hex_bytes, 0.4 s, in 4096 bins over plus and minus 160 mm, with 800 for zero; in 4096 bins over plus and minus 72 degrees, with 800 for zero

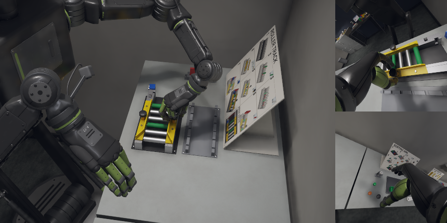R -119 619 459, 0 100 0, 89 0 -47, 96, tips 15 -12 123, 21 106 124, 4 106 125, -13 107 122, -28 104 102. L 33 909 919, -1 100 1, 98 1 20, 36, tips 15 -21 124, 24 -73 125, 6 -72 125, -10 -41 60, -22 -40 55. Base. Camera 991, 1 70 72, 100 -1 0

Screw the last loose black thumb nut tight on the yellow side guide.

80A7FC7FD8008008000008008008008008008008008008008008008008008008008197EE7FE8018062ADA008008008008008008008008008008027FB80980D80E81D800800800
